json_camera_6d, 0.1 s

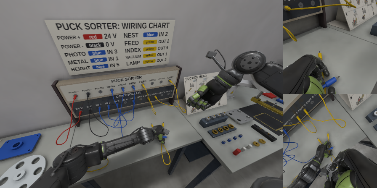R 189 43 414, -82 56 5, 31 38 87, 13, tips 17 27 107, 17 67 108, 7 44 74, -10 40 66, -21 39 60. L 148 282 643, 52 74 42, -17 58 -80, 14, tips 17 -26 106, 17 -67 108, 7 -44 74, -10 -40 66, -21 -39 59. Base. Head -17 36. Camera 609, 0 -81 -59
{"right": {"position": [0.189, 0.043, 0.414], "rotation": [-0.471, -0.733, 0.491, 0.314, 0.381, 0.870], "gripper": 0.013, "thumb": [0.017, 0.027, 0.107], "index": [0.017, 0.067, 0.108], "middle": [0.007, 0.044, 0.074], "ring": [-0.010, 0.040, 0.066], "little": [-0.021, 0.039, 0.060]}, "left": {"position": [0.148, 0.282, 0.643], "rotation": [0.835, -0.344, -0.430, -0.172, 0.578, -0.798], "gripper": 0.014, "thumb": [0.017, -0.026, 0.106], "index": [0.017, -0.067, 0.108], "middle": [0.007, -0.044, 0.074], "ring": [-0.010, -0.040, 0.066], "little": [-0.021, -0.039, 0.059]}, "base": [0.000, 0.000, 0.000], "head": [-0.297, 0.627]}

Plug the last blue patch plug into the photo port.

{"right": {"position": [0.188, 0.042, 0.414], "rotation": [-0.471, -0.733, 0.491, 0.314, 0.381, 0.870], "gripper": 0.014, "thumb": [0.017, 0.027, 0.107], "index": [0.017, 0.067, 0.108], "middle": [0.007, 0.044, 0.074], "ring": [-0.010, 0.040, 0.066], "little": [-0.021, 0.040, 0.059]}, "left": {"position": [0.148, 0.288, 0.647], "rotation": [0.834, -0.345, -0.430, -0.172, 0.579, -0.797], "gripper": 0.014, "thumb": [0.017, -0.026, 0.106], "index": [0.017, -0.068, 0.108], "middle": [0.007, -0.044, 0.074], "ring": [-0.010, -0.040, 0.065], "little": [-0.021, -0.039, 0.059]}, "base": [0.000, 0.000, 0.000], "head": [-0.297, 0.627]}
